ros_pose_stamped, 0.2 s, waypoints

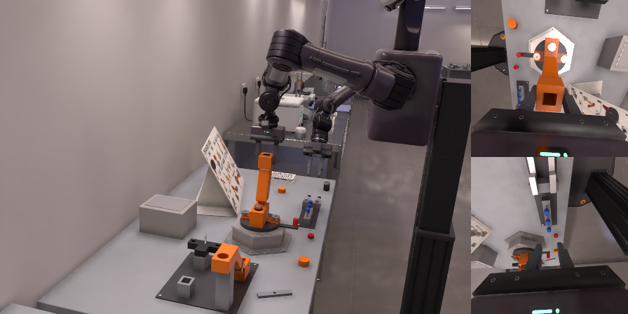R 326 -154 982, -4 57 -82, -100 -8 -1, 31. L 453 84 1082, 0 -3 -100, 100 9 0, 46. Base. Camera 43 1473 1525, 34 -90 -29, -93 -36 4
right_pose: {position: {x: 0.3261, y: -0.1535, z: 0.9815}, orientation: {x: -0.703, y: 0.646, z: 0.217, w: 0.204}}
right_gripper: {position: 0.0307}
left_pose: {position: {x: 0.4529, y: 0.0838, z: 1.0816}, orientation: {x: 0.675, y: 0.737, z: -0.009, w: 0.010}}
left_gripper: {position: 0.0459}
base: {forward: 0.0000, left: 0.0000, turn_left: 0.000}

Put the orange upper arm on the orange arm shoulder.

right_pose: {position: {x: 0.3257, y: -0.1534, z: 0.9816}, orientation: {x: -0.703, y: 0.646, z: 0.216, w: 0.204}}
left_pose: {position: {x: 0.4525, y: 0.0841, z: 1.0770}, orientation: {x: 0.675, y: 0.738, z: -0.010, w: 0.007}}
left_gripper: {position: 0.0358}
base: {forward: -0.0001, left: -0.0001, turn_left: 0.000}
